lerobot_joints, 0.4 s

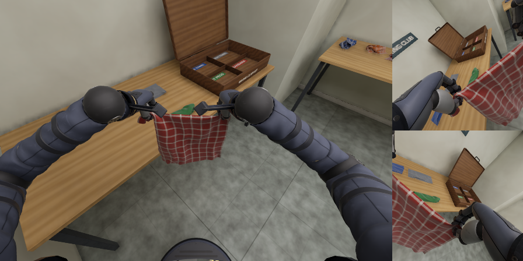R joints 52 28 -50 127 22 -103 56, 513 -91 360, 21 0 -98, 97 7 21, 0, tips 16 42 123, 24 54 125, 6 54 124, -10 43 56, -22 42 51. L joints 52 43 -47 131 33 -93 53, 511 151 363, 22 0 -98, -97 13 -21, 0, tips 16 -42 122, 23 -55 124, 6 -53 123, -10 -43 56, -22 -41 51. Torso joints 834. Base. Head 0 50. Camera 128 -1 741, 64 0 -77, 0 -100 0
{"right_j1.pos": 52.0, "right_j2.pos": 28.4, "right_j3.pos": -49.6, "right_j4.pos": 127.4, "right_j5.pos": 22.3, "right_j6.pos": -103.5, "right_j7.pos": 55.6, "right_grip.pos": 0, "right_thumb_x.pos": 15.7, "right_thumb_y.pos": 41.7, "right_thumb_z.pos": 122.6, "right_index_x.pos": 23.9, "right_index_y.pos": 53.8, "right_index_z.pos": 124.6, "right_middle_x.pos": 5.7, "right_middle_y.pos": 53.8, "right_middle_z.pos": 123.9, "right_ring_x.pos": -9.9, "right_ring_y.pos": 42.8, "right_ring_z.pos": 55.8, "right_little_x.pos": -21.8, "right_little_y.pos": 41.8, "right_little_z.pos": 50.7, "left_j1.pos": 51.6, "left_j2.pos": 43.0, "left_j3.pos": -46.6, "left_j4.pos": 130.9, "left_j5.pos": 32.5, "left_j6.pos": -93.5, "left_j7.pos": 52.7, "left_grip.pos": 0, "left_thumb_x.pos": 15.9, "left_thumb_y.pos": -42.1, "left_thumb_z.pos": 121.9, "left_index_x.pos": 22.9, "left_index_y.pos": -55.1, "left_index_z.pos": 124.5, "left_middle_x.pos": 5.7, "left_middle_y.pos": -53.1, "left_middle_z.pos": 123.3, "left_ring_x.pos": -9.8, "left_ring_y.pos": -42.9, "left_ring_z.pos": 56.3, "left_little_x.pos": -21.8, "left_little_y.pos": -41.3, "left_little_z.pos": 51.5, "t1.pos": 833.8, "forward.pos": 0.0, "left.pos": 0.0, "turn_left.pos": 0.0, "pan.pos": 0.0, "tilt.pos": 50.0}

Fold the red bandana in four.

{"right_j1.pos": 52.3, "right_j2.pos": 28.0, "right_j3.pos": -49.8, "right_j4.pos": 127.2, "right_j5.pos": 22.2, "right_j6.pos": -103.8, "right_j7.pos": 55.6, "right_grip.pos": 0, "right_thumb_x.pos": 16.5, "right_thumb_y.pos": 49.3, "right_thumb_z.pos": 119.7, "right_index_x.pos": 22.7, "right_index_y.pos": 49.2, "right_index_z.pos": 122.8, "right_middle_x.pos": 5.6, "right_middle_y.pos": 50.6, "right_middle_z.pos": 123.1, "right_ring_x.pos": -10.1, "right_ring_y.pos": 43.1, "right_ring_z.pos": 55.7, "right_little_x.pos": -21.2, "right_little_y.pos": 41.3, "right_little_z.pos": 51.3, "left_j1.pos": 51.3, "left_j2.pos": 43.5, "left_j3.pos": -46.3, "left_j4.pos": 131.2, "left_j5.pos": 32.7, "left_j6.pos": -93.1, "left_j7.pos": 52.7, "left_grip.pos": 0, "left_thumb_x.pos": 16.5, "left_thumb_y.pos": -47.7, "left_thumb_z.pos": 119.9, "left_index_x.pos": 22.0, "left_index_y.pos": -50.2, "left_index_z.pos": 122.6, "left_middle_x.pos": 5.6, "left_middle_y.pos": -51.6, "left_middle_z.pos": 122.6, "left_ring_x.pos": -9.9, "left_ring_y.pos": -42.4, "left_ring_z.pos": 56.7, "left_little_x.pos": -21.5, "left_little_y.pos": -41.3, "left_little_z.pos": 51.4, "t1.pos": 833.8, "forward.pos": 0.0, "left.pos": 0.0, "turn_left.pos": -4.1, "pan.pos": 0.0, "tilt.pos": 50.1}
